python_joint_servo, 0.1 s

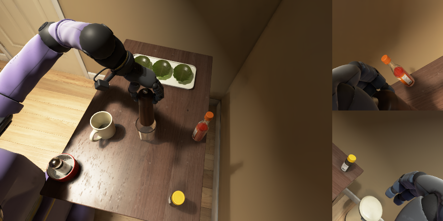R joints 143 5 -64 101 93 -116 96, 413 21 334, 0 0 -100, 100 0 0, 83, tips 17 -11 104, 26 92 107, 7 92 107. L joints -23 109 72 105 85 -88 45, 559 422 256, 0 0 -100, -97 -26 0, 38, tips 17 -14 106, 26 -67 107, 7 -67 107. Torso joints 132. Camera 647 126 669, -4 54 -84, 98 20 8
right.servo_j([2.500, 0.095, -1.118, 1.770, 1.632, -2.019, 1.681])
right.gripper.move(0.083)
right.move_thumb(0.017, -0.011, 0.104)
right.move_index(0.026, 0.092, 0.107)
right.move_middle(0.007, 0.092, 0.107)
left.servo_j([-0.401, 1.900, 1.253, 1.825, 1.480, -1.536, 0.790])
left.gripper.move(0.038)
left.move_thumb(0.017, -0.014, 0.106)
left.move_index(0.026, -0.067, 0.107)
left.move_middle(0.007, -0.067, 0.107)
torso.move(0.132)

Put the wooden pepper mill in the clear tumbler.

left.servo_j([-0.422, 1.861, 1.223, 1.899, 1.446, -1.498, 0.834])
left.gripper.move(0.023)
left.move_thumb(0.017, -0.052, 0.092)
left.move_index(0.026, -0.039, 0.095)
left.move_middle(0.007, -0.051, 0.102)
